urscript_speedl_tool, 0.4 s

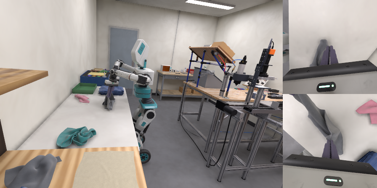R -297 466 1608, -9 99 -12, -74 1 67, 3. L -290 466 1373, -19 98 3, -79 -13 -60, 4. Base. Camera 1455, 3 29 96, 100 -9 0

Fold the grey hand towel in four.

speedl(in_tool([-0.032, 0.101, -0.115, -0.17, 0.09, -0.55]), a=5) # right
rq_move(255) # right
speedl(in_tool([-0.035, 0.011, -0.103, -0.15, 0.00, 0.25]), a=5) # left
rq_move(255) # left
set_base([0.000, 0.000, 0.000])
